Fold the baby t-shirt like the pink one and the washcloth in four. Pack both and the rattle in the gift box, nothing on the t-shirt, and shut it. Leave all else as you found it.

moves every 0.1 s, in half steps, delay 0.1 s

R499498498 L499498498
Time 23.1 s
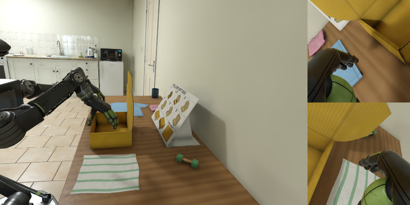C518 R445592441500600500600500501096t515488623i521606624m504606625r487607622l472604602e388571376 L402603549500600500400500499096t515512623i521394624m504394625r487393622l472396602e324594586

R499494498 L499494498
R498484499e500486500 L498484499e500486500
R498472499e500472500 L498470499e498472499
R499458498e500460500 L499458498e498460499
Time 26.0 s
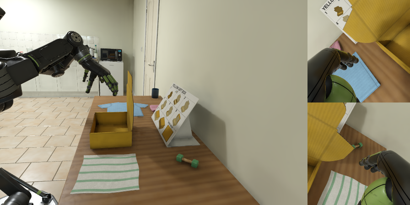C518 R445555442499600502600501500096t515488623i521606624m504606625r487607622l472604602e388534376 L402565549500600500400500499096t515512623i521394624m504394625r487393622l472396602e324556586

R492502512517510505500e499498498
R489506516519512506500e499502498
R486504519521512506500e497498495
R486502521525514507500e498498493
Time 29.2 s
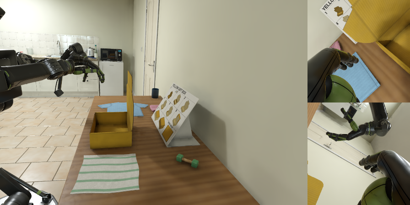C518 R424534476579506561440485578096t515488623i521606624m504606625r487607622l472604602e378534356 L402565549500600500400500499096t515512623i521394624m504394625r487393622l472396602e324556586

R552482442546548572500e491500487
R545502438542548571500
R538520434536548569500
R528532433532546568500
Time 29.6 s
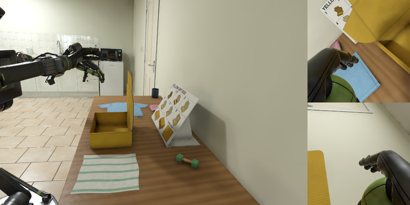C518 R436531464586535538491437577096t515488623i521606624m504606625r487607622l472604602e376534353 L402565549500600500400500498096t515512623i521394624m504394625r487393622l472396602e324556586

R515542436527544564500
R503550438521544562500
R493556440516542559500
R482556441513540556500
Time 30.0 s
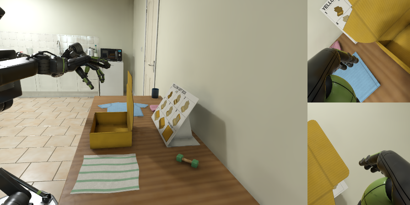C518 R439542450570568522548432556096t515488623i521606624m504606625r487607622l472604602e374533351 L402565549500600500400500499096t515512623i521394624m504394625r487393622l472396602e324556586

R473556444510538553500
R465552448505534547500
R462548451502530544500
R459542455500530542500
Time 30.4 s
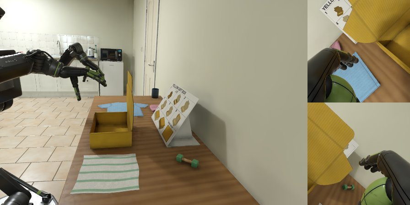C518 R433555438544589512583455533096t515488623i521606624m504606625r487607622l472604602e372533349 L402565549500600500400500499096t515512623i521394624m504394625r487393622l472396602e324556586

R457536461498526537500
R457532462497522532500
R460526465496520528500
R463520470495518524500
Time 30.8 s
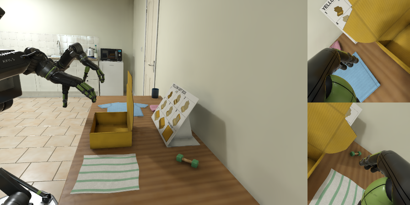C518 R424564429519598506597480515096t515488623i521606624m504606625r487607622l472604602e371532348 L402565549500600500400500499096t515512623i521394624m504394625r487393622l472396602e324556586

R467516476494514521500
R471512479495510517500
R478508483497508512500
R484504489498506508500
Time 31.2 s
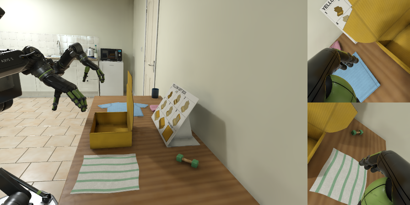C518 R416569423504600501600496505096t515488623i521606624m504606625r487607622l472604602e371532347 L402565549500600500400500499096t515512623i521394624m504394625r487393622l472396602e324556586

R490502493498504506500
hold
hold
hold
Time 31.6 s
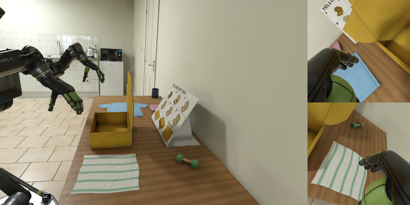C518 R414569422499600500600501501096t515488623i521606624m504606625r487607622l472604602e370531347 L402565549500600500400500499096t515512623i521394624m504394625r487393622l472396602e324556586

hold
hold
R497496497
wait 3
B500502500
B501506501
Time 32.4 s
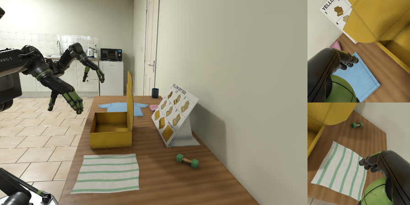C518 R414569422500600500600500501096t515488623i521606624m504606625r487607622l472604602e370531347 L402565549500600500400500499096t515512623i521394624m504394625r487393622l472396602e324556586

B503513503
B505521505
B507529506
B508535507
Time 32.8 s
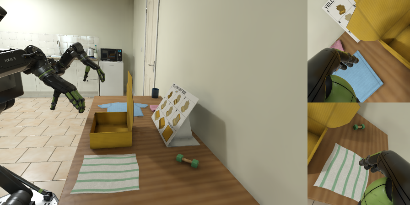C518 R415569427500600500600500502096t515488623i521606624m504606625r487607622l472604602e372531352 L402565554500600500400500498096t515512623i521394624m504394625r487393622l472396602e324556591

B509541508
B510546510
B511552511
B512555512
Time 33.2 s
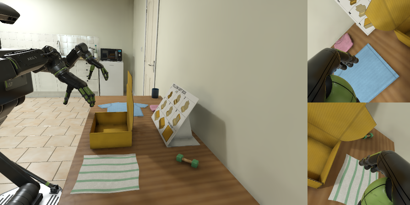C518 R420569447500600500600500505096t515488623i521606624m504606625r487607622l472604602e378531371 L403565574500600500400500495096t515512623i521394624m504394625r487393622l472396602e325556609

B513559512
B514562513
B514564513
B514565513
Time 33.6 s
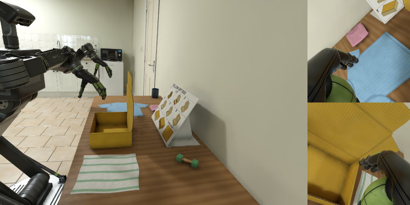C518 R425569477500600500600500508096t515488623i521606624m504606625r487607622l472604602e386531399 L404565603500600500400500492096t515512623i521394624m504394625r487393622l472396602e324556635

B514565513
B514565514
B514563514
B513561513
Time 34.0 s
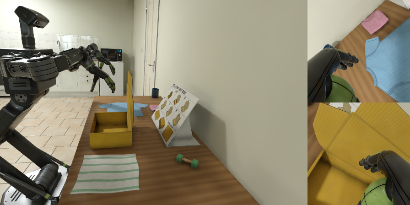C518 R429569510500600500599500512096t515488623i521606624m504606625r487607622l472604602e394531431 L403565635500600500401500488096t515512623i521394624m504394625r487393622l472396602e322556664

B513558512
B512554511
B511550510
B509544509
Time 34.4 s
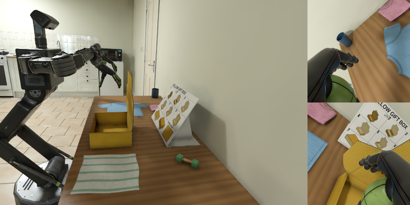C518 R432569540500600499599500516096t515488623i521606624m504606625r487607622l472604602e400531459 L401565664500600500401500484096t515512623i521394624m504394625r487393622l472396602e319556690

B508538508
B507532507
B506526505
B505519504
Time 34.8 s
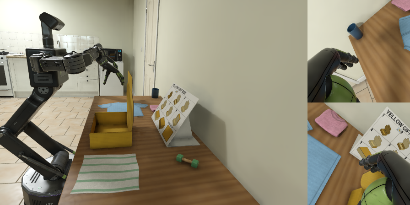C518 R433569560500600499598500518096t515488623i521606624m504606625r487607622l472604602e403531478 L400565684500600500402500482096t515512623i521394624m504394625r487393622l472396602e317556707

B503511502
hold
hold
hold
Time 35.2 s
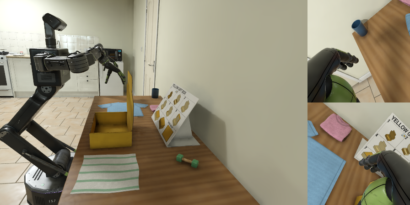C518 R434569567500600499598501519096t515488623i521606624m504606625r487607622l472604602e404531485 L399566690500600500402500481096t515512623i521394624m504394625r487393622l472396602e317556713

L498498499
hold
hold
hold
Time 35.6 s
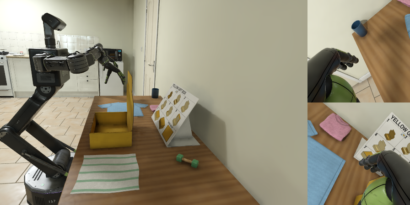C518 R434569566500600500598500519096t515488623i521606624m504606625r487607622l472604602e404531485 L399565689500600500402500481096t515512623i521394624m504394625r487393622l472396602e316556712

hold
hold
hold
R499508502t500506501i500494501m500493500r500493500l500495503 L518510474t500494501i500506501m500507500r500507500l500505503
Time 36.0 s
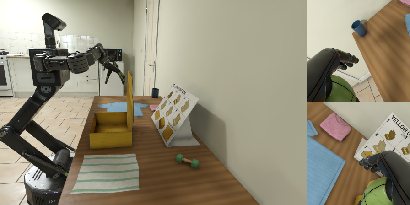C518 R434569566500600500598500519096t515488623i521606624m504606625r487607622l472604602e404531485 L399565690500600500402500481096t515512623i521394624m504394625r487393622l472396602e316556712

R500518506500502500500t500511501i500488501m500488500r500488500l500491505 L538520449t500489501i500512501m500512500r500512500l500509505
R500526506500504500500t500511501i500486501m500488500r500488500 L554524430t500489501i500514501m500512500r500512500
R499526504500504500500t500513500i500488500m500488500r500488500l501490504 L562522422t500487500i500512500m500512500r500512500l501510504
R499526504t500512500i500489500m500488500r500488500l501490503 L567522420500498500500t500488500i500511500m500512500r500512500l501510503
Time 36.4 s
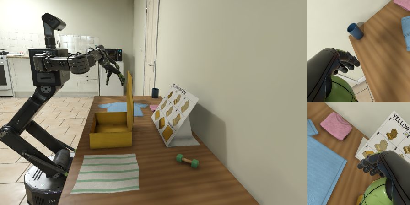C518 R434573568500600499598501518082t515498624i521594626m504596625r488596622l472597606e405533486 L406569681500600500402500481083t515502624i521406626m504404625r487404622l472403606e327561710

R499526504500502500500t500512500i500489500m500488500r500488500l500491502 L567522421t500488500i500511500m500512500r500512500l501509502
R500526506501504498500t500513500i500489500m500488500r500488500l500486501 L565524421t500487500i500511500m500512500r500512500l500514501
R500528506t500511500i500488500m500488500r500488500l500488500 L562524422501500498500t500489500i500511500m500512500r500512500l500512500
R500530506500504500500t500510500i500488500m500488500r500488500l500489500 L564524423t500490500i500512500m500512500r500512500l500511500
